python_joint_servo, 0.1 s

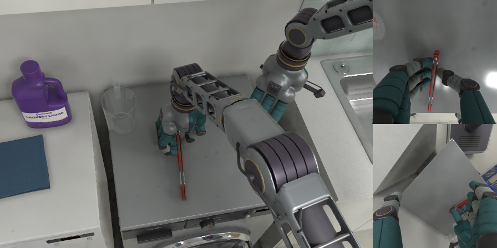R joints 14 20 -11 115 -23 39 -96, 541 -454 240, 0 0 -100, 0 100 0, 202, tips 0 -119 232, 37 116 235, 0 116 235, -37 116 235. L joints -36 87 -15 47 -1 57 80, 758 -294 45, 0 0 -100, -70 -71 0, 11, tips 0 19 231, 37 -17 233, 0 -21 234, -37 -25 234. Torso joints 228. Camera 447 317 1212, 24 -49 -84, -83 -55 9
right.servo_j([0.243, 0.356, -0.188, 2.000, -0.407, 0.686, -1.683])
right.gripper.move(0.202)
right.move_thumb(0.000, -0.119, 0.232)
right.move_index(0.037, 0.116, 0.235)
right.move_middle(0.000, 0.116, 0.235)
right.move_ring(-0.037, 0.116, 0.235)
left.servo_j([-0.629, 1.519, -0.270, 0.819, -0.021, 0.994, 1.395])
left.gripper.move(0.011)
left.move_thumb(0.000, 0.019, 0.231)
left.move_index(0.037, -0.017, 0.233)
left.move_middle(0.000, -0.021, 0.234)
left.move_ring(-0.037, -0.025, 0.234)
torso.move(0.228)

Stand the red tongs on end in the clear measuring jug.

right.servo_j([0.243, 0.356, -0.188, 2.000, -0.408, 0.685, -1.683])
left.servo_j([-0.632, 1.500, -0.271, 0.822, -0.022, 1.017, 1.392])
left.gripper.move(0.000)
left.move_thumb(0.000, 0.009, 0.227)
left.move_index(0.037, -0.011, 0.231)
left.move_middle(0.000, -0.014, 0.232)
left.move_ring(-0.037, -0.020, 0.232)
